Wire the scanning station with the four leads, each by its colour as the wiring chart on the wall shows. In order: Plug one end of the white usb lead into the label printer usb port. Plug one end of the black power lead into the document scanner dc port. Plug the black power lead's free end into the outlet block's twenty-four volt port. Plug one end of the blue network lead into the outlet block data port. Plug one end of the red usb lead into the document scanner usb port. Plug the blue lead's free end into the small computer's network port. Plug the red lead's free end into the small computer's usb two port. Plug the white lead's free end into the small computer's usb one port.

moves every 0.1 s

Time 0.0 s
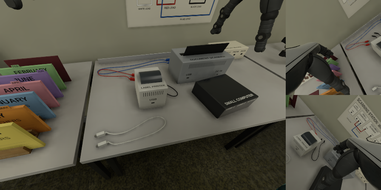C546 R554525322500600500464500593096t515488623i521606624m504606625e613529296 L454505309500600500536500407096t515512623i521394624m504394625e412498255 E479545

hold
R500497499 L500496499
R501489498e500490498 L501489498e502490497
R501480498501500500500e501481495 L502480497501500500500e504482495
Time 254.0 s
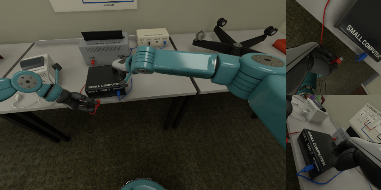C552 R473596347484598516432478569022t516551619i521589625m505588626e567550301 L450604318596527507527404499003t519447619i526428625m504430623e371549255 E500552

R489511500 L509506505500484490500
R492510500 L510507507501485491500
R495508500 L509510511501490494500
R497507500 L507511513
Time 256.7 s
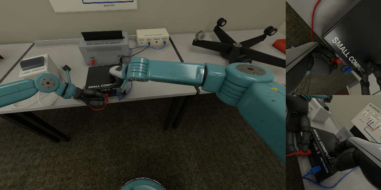C552 R469604347483597517432476569018t516555617i521588625m505588626e563555301 L455610333595523523522403505003t519447619i526428625m504430623e377554265 E500552

L499501505
L499501505t502479487
L498501506t503479487
L498500507
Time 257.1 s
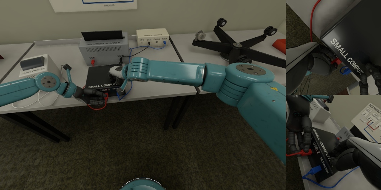C552 R469604347483597517432476569018t516555617i521588625m505588626e563555301 L455610334594524524523403506004t518447619i526428625m504429623e377554266 E500552

L499500507m501512495
hold
hold
Rt500496503
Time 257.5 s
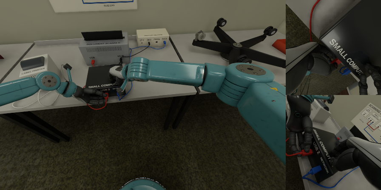C552 R469604347483597517432476569018t516555617i521588625m505588626e563555301 L455610335594524524523403506004t518447619i526428625m504428624e377554267 E500552

L498500506500500499500
L498500508497499499500
L498499509494499499500
L498498511494499499500
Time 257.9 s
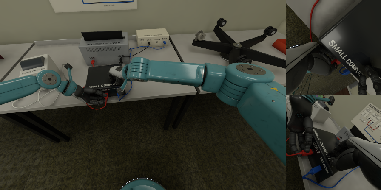C552 R469604347483597517432476569018t515556617i521588625m505588626e563555301 L455611335594525523523403510004t517447618i526428625m504427624e378554268 E500552

L498498512495499499500
L497498512
L498499509500500499500
L498500509
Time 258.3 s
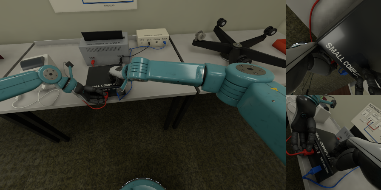C552 R469604347483597517432476569018t516556617i521588625m505588626e563555301 L454610337594525521522404517004t517446618i526428625m504427624e380554270 E500552

hold
hold
L498500506
L499500503
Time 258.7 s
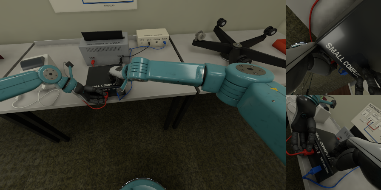C552 R469604347483597517432476569018t515556617i521588625m505588626e563555301 L454610336595525521521404517004t517446618i526428625m504427624e380554270 E500552

L499500501
L499500500
L500501500
L500501499
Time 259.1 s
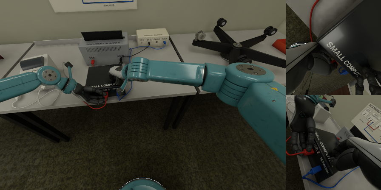C552 R469604347483597517432476569018t516555617i521588625m505588626e563555301 L454610336594524522521404516004t518446618i527427625m505427624e379554269 E500552

hold
hold
Lt499503502i501494500m500494500
Lt497507504i502485501m501488501
Lt496510504i501484500
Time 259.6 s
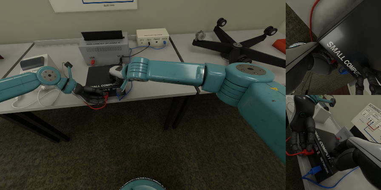C552 R469604347483597517432476569018t516555617i521588625m505588626e563555301 L454609336594524522521403515010t518448620i528422625m506423624e379554268 E500552

L499502500t496509503i501484499m501488500
Lt500501500i497494499m499491500
Lt502496498i495500500m498495500
Lt502494498i494503501m498499501
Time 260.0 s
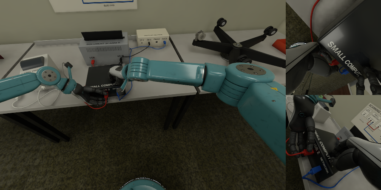C552 R469604347483597517432476569018t516555617i521589625m505588626e563555301 L454610335594524522521404516029t516454622i526409625m505410624e379554268 E500552

Li496503501
Lt501498499i497502500
hold
Lm500501500
hold
R499510502 L498500501
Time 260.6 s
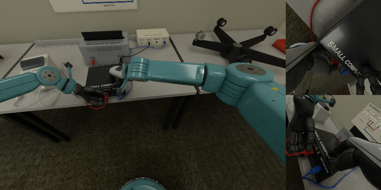C552 R469604347483597517432476569018t516555617i521588625m505588626e563555301 L454610335594524522521404516022t517449620i521412625m504412625e379554268 E500552

R499506502 L491496498
R498502502 L483489495
R495496501 L477478494500500503500
R492492499 L475467494500500506500
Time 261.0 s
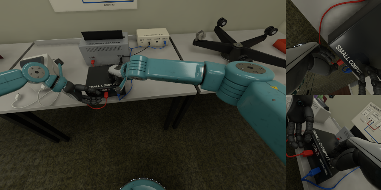C552 R468602347484597516431477569021t515552619i521588625m505588626e562554300 L447603333594527522524404516022t518449620i521412625m504412625e376551263 E500552

R488489498e489490502 L472460496500500511500
R485489497 L468459499500500515500
R483493497500499500500 L464464503500500517500
R483497497 L461472505500500518500
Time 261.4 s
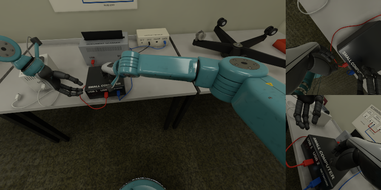C552 R461599345484597516431478569022t515552619i521588625m505588626e557551301 L432587332586547523544412516022t518449620i521412625m504412625e372542259 E500552

R484499497 L460480505501500519500
R486502497 L459486505501500520500e500487501
R489504498 L460491504501500519500e500488500
R491505498 L461495504501500519500
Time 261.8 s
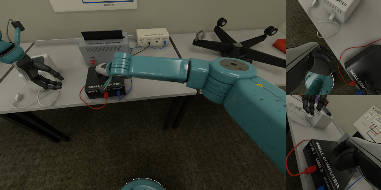C552 R456599345484597516431478569022t515552619i521589625m505588626e551552300 L415582334570568523567427514022t518449620i521412625m504412625e372537259 E500552

R494506499 L462497504501500520500
R497507499 L463498504501500520500
L463501505501500519500
L462503504501500519500
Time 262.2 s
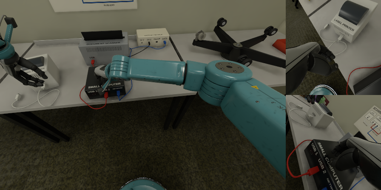C552 R455601344484597516431478569022t515552619i521588625m505588626e549553300 L398583336548584525584448513022t518449620i521412625m504412625e372536259 E500552

L460507504501500519500
R500501500 L458512504502499519500
L460519505502499518500
L464525506501500516500
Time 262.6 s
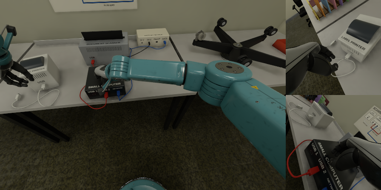C552 R455602344484597516431477569022t515552619i521589625m505588626e549553300 L380589338524593526595472513022t518449620i521412625m504412625e372537258 E500552

L473528509501500513500e502505504
L482528512501500510500
L488520516
L492513518
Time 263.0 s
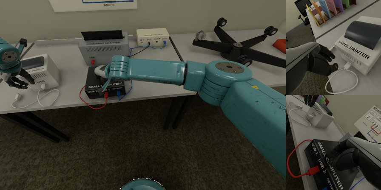C552 R455601344484597516431477569022t515552619i521588625m505588626e549553300 L372598343514595527598482513022t518449620i521412625m504412625e373539262 E500552

L495506516
L497502512
R500500500 L497500511
L497500511
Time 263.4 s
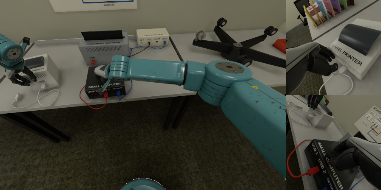C552 R455601344484597516431477569022t515552619i521589625m505588626e549553300 L370600349514595527598482513022t518449620i520413625m504412625e376540267 E500552

L497501512
L496501515i502498500
L496501518i506497501
L497501518i507497501
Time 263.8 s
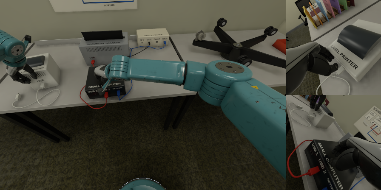C552 R455601344484597516431477569022t515552619i521589625m505588626e549553300 L368600352513596527597483515023t518449620i517411625m504412625e379541271 E500552

L498500518
L498500518
L499500517
L500500515i506501501
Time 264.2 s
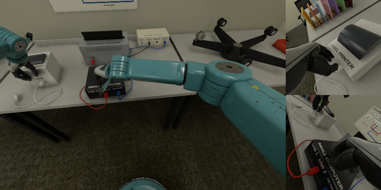C552 R455601344484597516431477569022t515552619i521588625m505588626e549553300 L366600358513596526597483515025t518449620i519407625m504412625e383541276 E500552

L500500512
L501500509i506501501
Li506501500
L502500505i506500500
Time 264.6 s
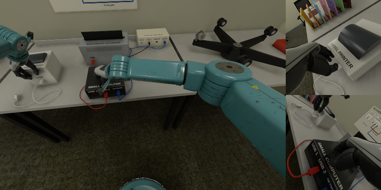C552 R455601344484597516431477569022t515552619i521589625m505588626e549553300 L366600360513596526597483515026t518449620i521405626m504412625e385542278 E500552

Li506500500
Li506500501
Li506500500
Li506500500
Li506499500
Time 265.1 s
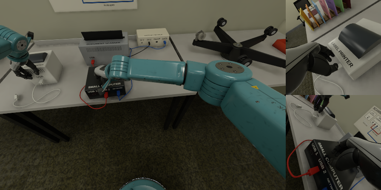C552 R455601344484597516431477569022t515552619i521588625m505588626e549553300 L366600360513596527597483515027t518449620i523404625m504412625e385542278 E500552

R499501501 Li506499500
Li506499500
Li506500500
Li507500500
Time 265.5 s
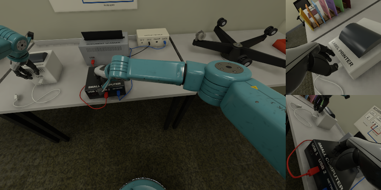C552 R454601344484597516431477569022t515552619i521589625m505588626e549553300 L366600360513595527597482514027t518450620i525402626m504412625e385542278 E500552

Li507500500
Li506500500
Li506500500
Li506500500
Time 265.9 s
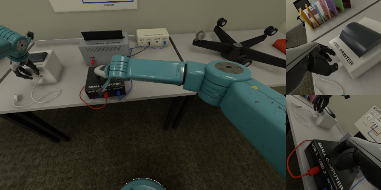C552 R454602344484597516431477569022t515552619i521588625m505588626e549553300 L366600360513595527597482514028t518450620i528401626m504412625e385542278 E500552

L498499498i507499500
L494500489501502501500
L488501482499500505500i506499499e487496485
L482503477496498511500i504500499e490496488
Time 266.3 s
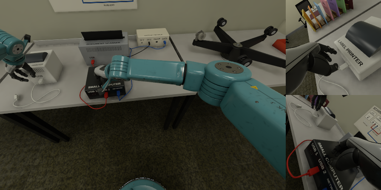C552 R454602344484597516431477569022t515552619i521589625m505588626e549553300 L363600355508596526598488515028t518450620i535401625m504412625e382541274 E500552

L480504479495497515500
L479505482494497516500
L480505484493497517500
L481505485493496517500
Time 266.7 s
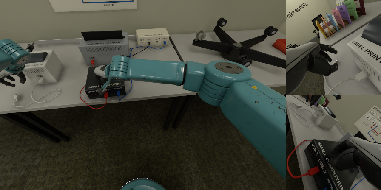C552 R454602344484597516431478569022t515552619i521588625m505588626e549553300 L354602347487598518598510519028t518450620i537401625m504412625e380542272 E500552

L481507485494496517500
L479509485494497516500
L479511486495498512500
L483514488497498506500
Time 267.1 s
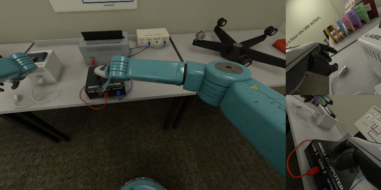C552 R454602344484597516431477569022t515552619i521589625m505588626e549553300 L344606340464593508592533521028t518450620i537401625m504412625e381545273 E500552

L489512492499499502500
L495507496500500501500
hold
L500500500
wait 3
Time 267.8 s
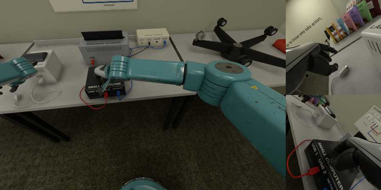C552 R454602344484597516431477569022t515552619i521589625m505588626e549553300 L342609339463593508591534522028t518450620i537401625m504412625e381546272 E500552

L501499499
hold
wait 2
Li491505501
hold
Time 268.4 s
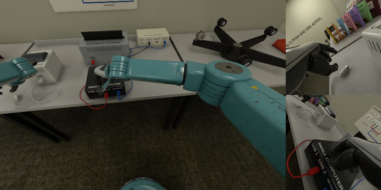C552 R454602344484597516431477569022t515552619i521588625m505588626e549553300 L342608338463593508591534522027t518450620i535402625m504412625e380546272 E500552

Li491505501
Li492505500
Li493505499
Li495505499
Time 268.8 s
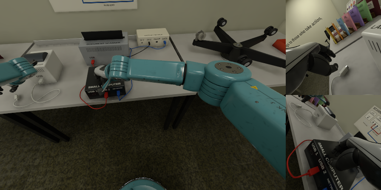C552 R454602344484597516431477569022t515552619i521588625m505588626e549553300 L342608338463593508591534522024t518450620i525408626m504412625e380546272 E500552

hold
hold
hold
L499511500500499500500
L499522500500497500500
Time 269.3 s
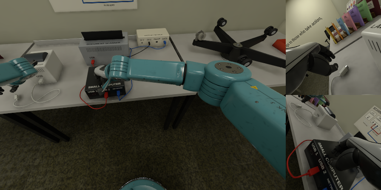C552 R454602344484597516431477569022t515552619i521588625m505588626e549553300 L342610339463593508591534522022t518449620i521412625m504412625e381547273 E500552

L499527500500497500500e511511511
L499524501500498500500
L500518501
L500513500
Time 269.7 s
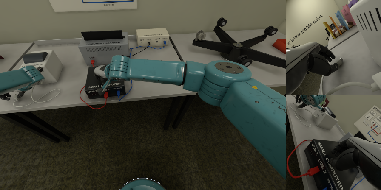C552 R454602344484597516431477569022t515552619i521588625m505588626e549553300 L341619338463593506590534525022t518449620i521412625m504412625e385552276 E500552

L500507499
hold
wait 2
L500501500
L500502500
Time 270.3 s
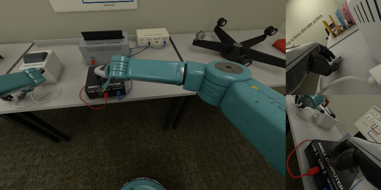C552 R454602344484597516431477569022t515552619i521589625m505588626e549553300 L341622338463593506591534525022t518449620i521412625m504412625e386553277 E500552

Lt500499499
Lt500497499
R500500500 Lt500497498
Lt500497498
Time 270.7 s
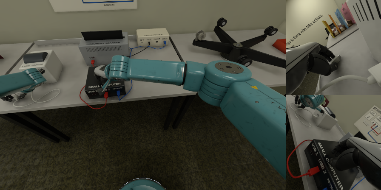C552 R454602344484597516431478569022t515552619i521588625m505588626e549553300 L341622338463593506591534525019t518446618i521412625m504412625e386553277 E500552

Lt500501500
Lt500503502
hold
Lt501495498i500508500m500508500
Lt500502501i501511501m499510501
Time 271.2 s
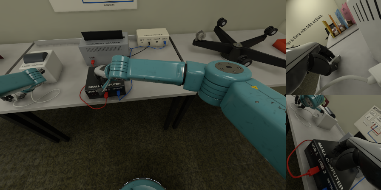C552 R454602344484597516431477569022t515552619i521588625m505588626e549553300 L341622338463593506591534525019t518447619i521413625m504413625e386553277 E500552

Lt501495497i502510501m499511500
Lt501496497i502516498m500515496
Lt502491495i502516498m501515496
Lt502490494i502516497m501515495
